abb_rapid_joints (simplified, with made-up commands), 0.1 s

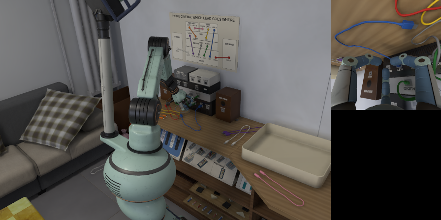R joints -34 44 96 -63 39 61, 527 228 88, 44 -30 -85, 84 48 26, 22, tips 0 -19 133, 17 10 133, -16 9 132. Torso joints 277. Base. Camera -716 -866 923, 61 65 -45, 70 -71 -7
MoveAbsJ [-34.2,44.4,95.7,-63.1,38.7,60.7], v10, fine, tool0;
g_MoveTo 21.8;
Set_thumb [0.0,-18.8,132.6];
Set_index [16.6,9.7,132.6];
Set_middle [-16.2,9.3,132.4];
Set_torso [276.8];
Set_base [0.0,0.0,0.0];

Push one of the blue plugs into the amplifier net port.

MoveAbsJ [-33.4,43.9,95.4,-57.5,37.3,67.8], v300, fine, tool0;
g_MoveTo 22.2;
Set_index [16.5,9.7,132.7];
Set_middle [-16.2,9.2,132.3];
